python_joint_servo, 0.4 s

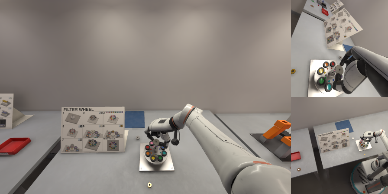R joints 8 -25 132 20 68 -97, 417 78 115, 2 0 -100, 61 79 1, 20, tips 24 38 155, 24 96 156, 9 63 91, -14 59 82, -31 59 74. Torso joints 384. Base. Camera 31 154 629, 88 -2 -47, -3 -100 0
arm.servo_j([0.144, -0.430, 2.311, 0.355, 1.180, -1.690])
arm.gripper.move(0.020)
arm.move_thumb(0.024, 0.038, 0.155)
arm.move_index(0.024, 0.096, 0.156)
arm.move_middle(0.009, 0.063, 0.091)
arm.move_ring(-0.014, 0.059, 0.082)
arm.move_little(-0.031, 0.059, 0.074)
torso.move(0.384)
base.move(0.000, 0.000, 0.000)

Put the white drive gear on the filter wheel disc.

arm.servo_j([0.147, -0.431, 2.313, 0.333, 1.211, -1.694])
arm.gripper.move(0.005)
arm.move_thumb(0.024, 0.040, 0.153)
arm.move_index(0.025, 0.092, 0.155)
arm.move_ring(-0.015, 0.060, 0.081)
arm.move_little(-0.030, 0.059, 0.074)
